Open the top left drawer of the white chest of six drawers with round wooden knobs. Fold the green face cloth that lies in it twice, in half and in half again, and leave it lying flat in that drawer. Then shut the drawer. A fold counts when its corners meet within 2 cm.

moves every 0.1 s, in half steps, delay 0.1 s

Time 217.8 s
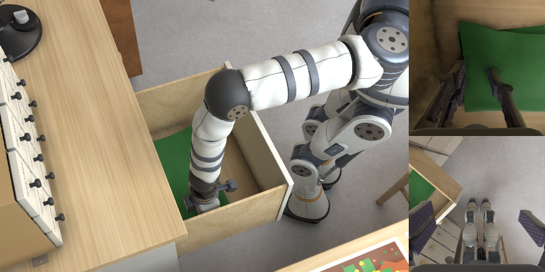C558 R511692481500600500539500592120e564637523 L505787367500600499459501591036e516664375

L498504506502500500490
L498504506500500500490
L498504506500500500490
L498504508500500500490
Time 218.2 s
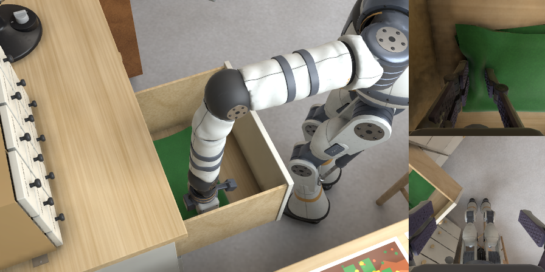C558 R511692481500600500539500592120e564637523 L504788368500600500459500591026e516664375

L496504508500500500490
L496504508
L498504506500500500492
L498504506500500500492
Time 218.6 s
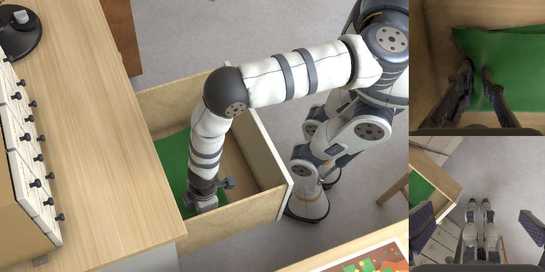C558 R511692481500600500539500592120e564637523 L504788369500600499460501591016e515664377

L498504506500500500492
hold
L500504500500500500495
L500504500502500500495
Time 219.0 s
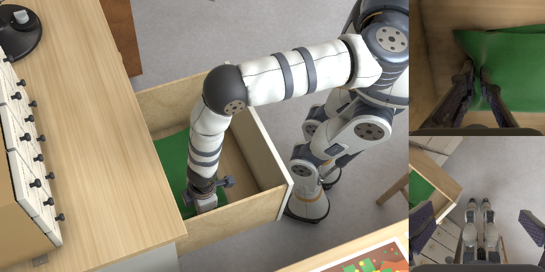C558 R511692481500600500539500592120e564637523 L503788370500600499460501592010e515664378

L500504500502500500495
hold
hold
hold
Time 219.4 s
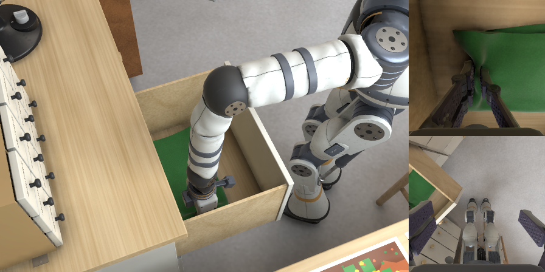C558 R511692481500600500539500592120e564637523 L503788370500600500460500592008e515664377

hold
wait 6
L500500502
L498480508
L494456516
